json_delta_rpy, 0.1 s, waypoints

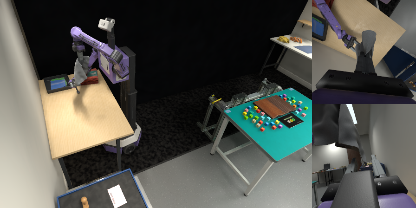R 449 109 1130, 12 85 51, 99 -14 0, 44. L 368 114 1363, 0 0 -100, -21 98 0, 3. Base. Camera 761 1651 2219, -47 -60 -65, -83 56 8

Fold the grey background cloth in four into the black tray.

{"right": {"position": {"x": -0.4, "y": -0.2, "z": -0.9}}, "left": {"position": {"x": 0.4, "y": -0.5, "z": 0.5}, "grip": 0.06}}
